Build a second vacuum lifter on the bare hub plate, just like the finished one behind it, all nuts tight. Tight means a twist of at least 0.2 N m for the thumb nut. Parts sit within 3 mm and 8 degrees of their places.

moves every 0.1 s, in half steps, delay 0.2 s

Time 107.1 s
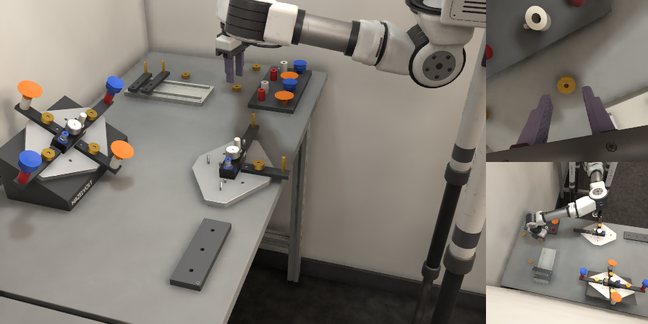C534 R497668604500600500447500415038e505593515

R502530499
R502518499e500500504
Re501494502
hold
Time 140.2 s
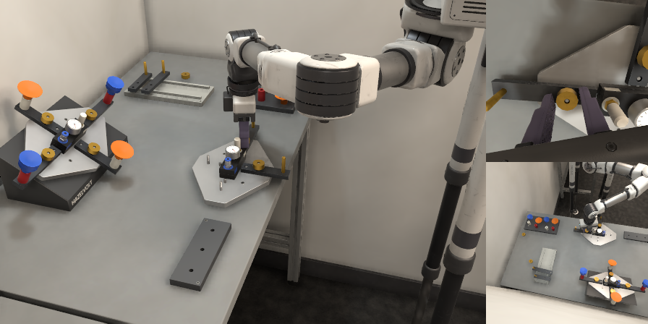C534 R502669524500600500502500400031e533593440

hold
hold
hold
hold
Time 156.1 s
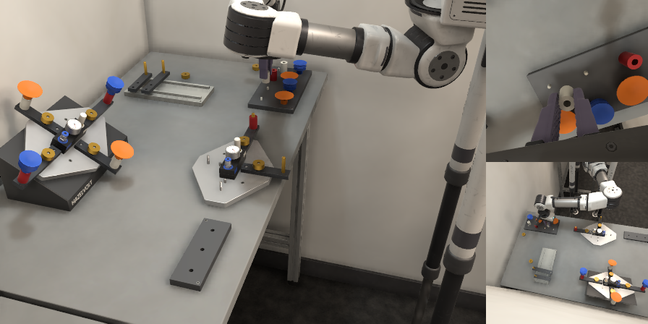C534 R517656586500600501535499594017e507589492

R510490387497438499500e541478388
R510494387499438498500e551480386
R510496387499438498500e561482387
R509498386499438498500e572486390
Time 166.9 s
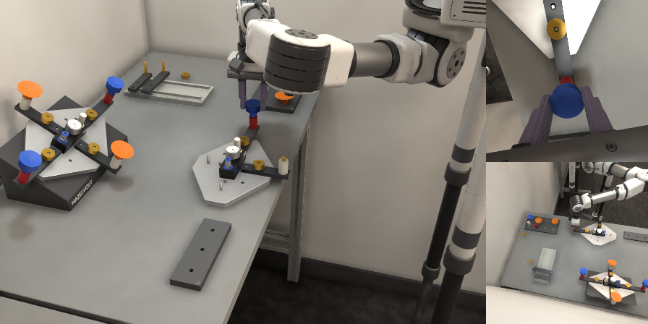C534 R508657543500600500403500524036e523588454

R500510500
R500516500
R500522500
R500524500
R500520500
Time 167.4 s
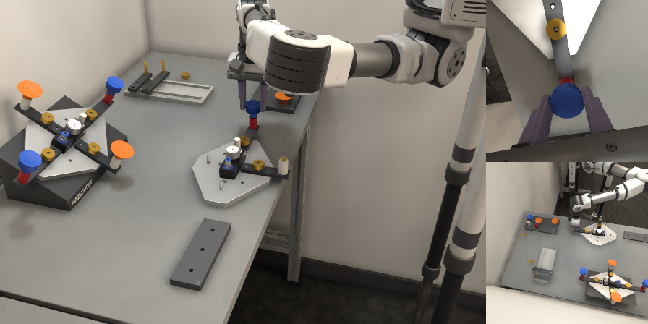C534 R508658543499600500403499524037e522589454

R500508500e500498500
R500494500e503488501
R500492500
R500490500
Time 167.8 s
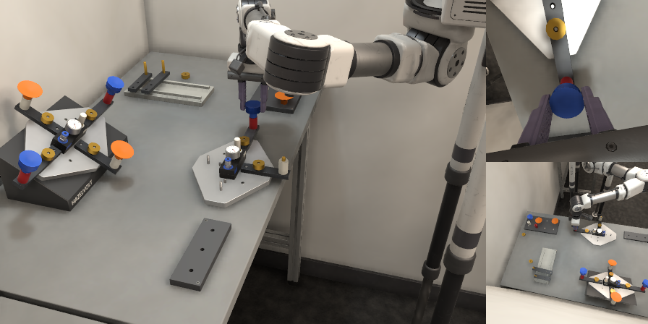C534 R508658543500600500403500524037e523588453

hold
hold
R500490500499500498512
hold
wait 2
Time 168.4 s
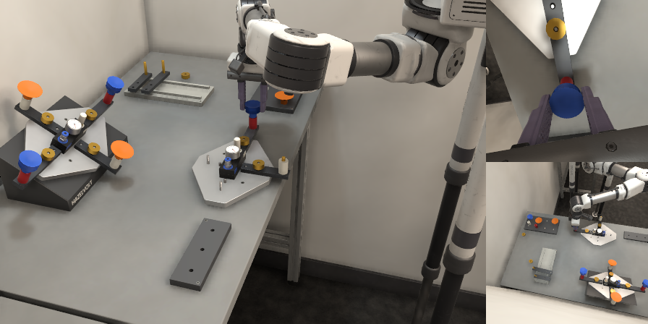C534 R507658543500600500403500523040e523588454

R500502500500500500500
hold
hold
R503482501
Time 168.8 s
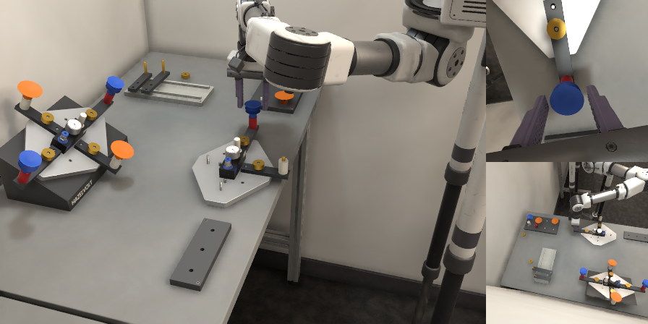C534 R508657543500600500403500523049e523587454

R504464507500500500513
R519464533500498500500
R535476563500496500500e471478554
R546490582499494498500e460480574
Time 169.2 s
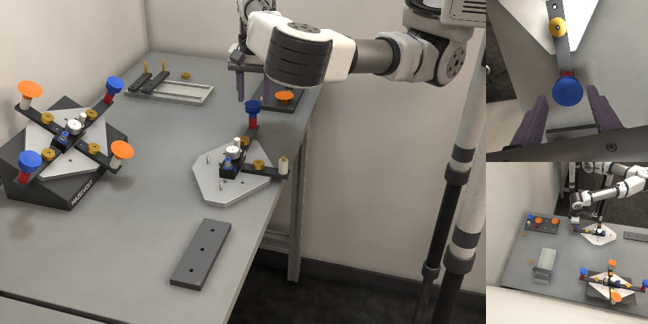C534 R509651546499600500403499523049e522585456

R550500589500492500500e458486587
R552510592500492500500e458492594
R551518591500494500500e463498598
R546532582502494499500e470506594
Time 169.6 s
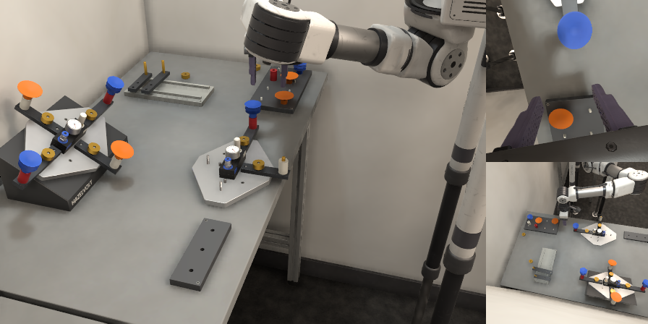C534 R519650562500600500402500518062e515582469

R538544568502494499500e476514581
R525546543
R512542521500498500500
R504526507500498500500
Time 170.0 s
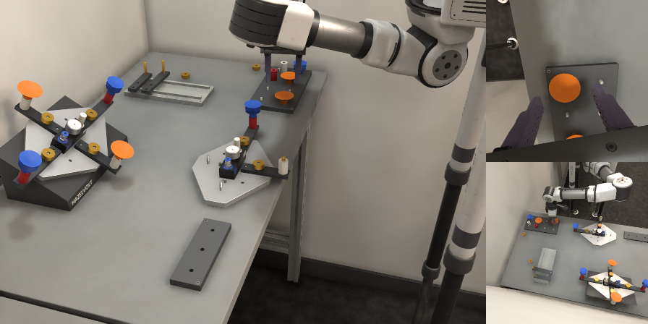C534 R528658578500600500401500514062e509583489

hold
hold
hold
R499514494
R498528489
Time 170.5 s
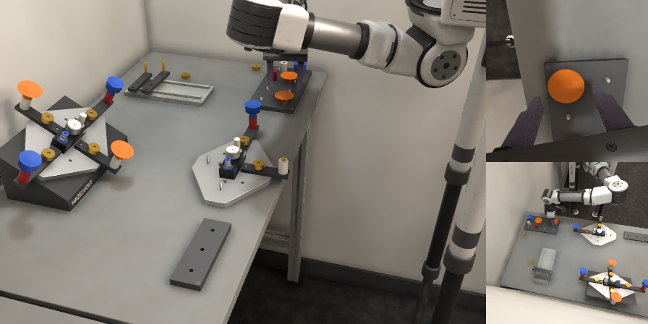C534 R529662580500600499401500513062e507586493

R500532493
R501528497
R500516500
hold
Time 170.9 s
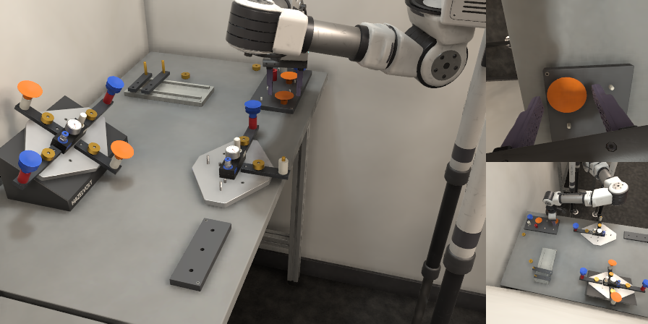C534 R529667578500600500401500513062e507588492

hold
R500500500500500500471
hold
hold
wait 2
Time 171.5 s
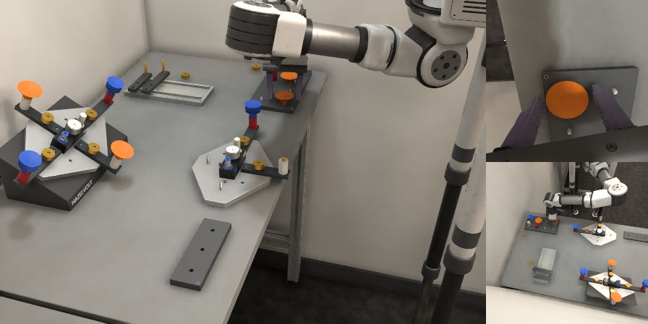C534 R529669578500600500401500513061e506590493

hold
hold
hold
hold
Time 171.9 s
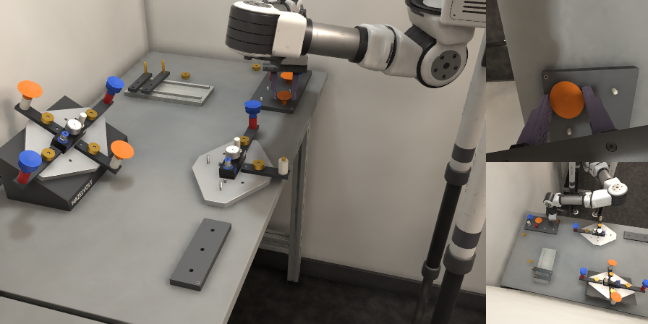C534 R529669578500600500401500513037e506590493

R500480500e504482495
R500458496500500500497e508472490
R497442476e514468464
R495438452e521468441
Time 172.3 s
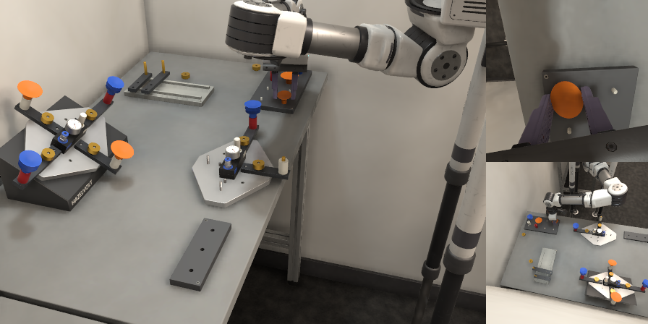C534 R529666578500600500401500513036e507586492

R492448423e531474410
R491464406e539484393
R490480397500500500500e549494383
R491488394e559500387
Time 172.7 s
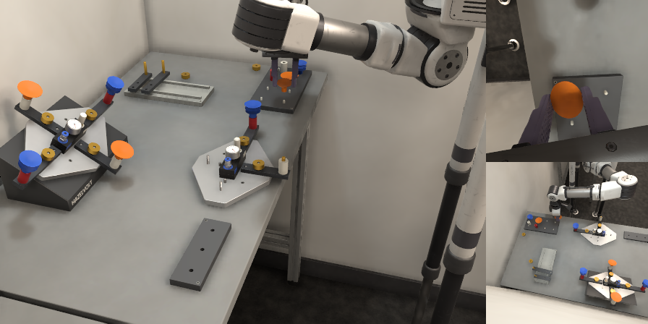C534 R528655569500600500401500513036e511582480

R492494391e568504390
R493496393e576508393
R493496393e585512396
R495496394e594516403
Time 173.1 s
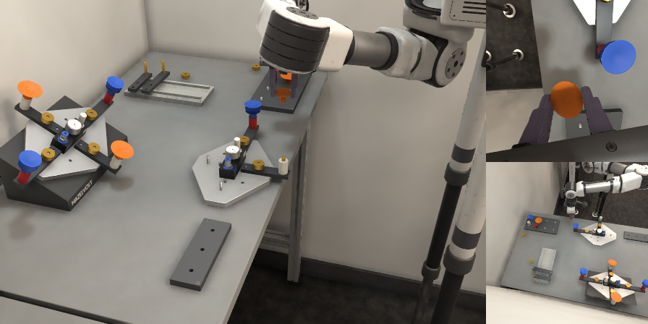C534 R525652543500600500401499513036e528582449

R497498393e603514411
R497498393e608518423
R498500399e606520435
R497504409e599520447
